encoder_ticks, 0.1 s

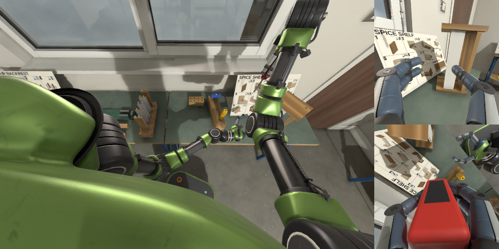R joints -12 56 89 -20 -107 -161, 703 -127 438, 1 2 -100, -94 33 -1, 35, tips 0 -25 144, 12 28 146, -12 28 146. L joints -35 3 88 95 -33 -8, 574 -170 190, 88 -46 7, -46 -89 -2, 60, tips 0 39 145, 12 -38 147, -12 -38 146. Torso joints 584. Base. Camera 94 26 831, 43 19 -88, 40 -92 0
1915,2681,3059,1823,831,220,35,0,-25,144,12,28,146,-12,28,146,1653,2077,3044,3124,1674,1962,60,0,39,145,12,-38,147,-12,-38,146,584,0,0,2048

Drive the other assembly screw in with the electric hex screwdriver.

2000,2711,3092,1807,815,244,20,0,10,127,12,-6,131,-12,-6,132,1605,2183,2869,3194,1683,1895,60,0,39,145,12,-38,147,-12,-39,147,585,0,0,2048
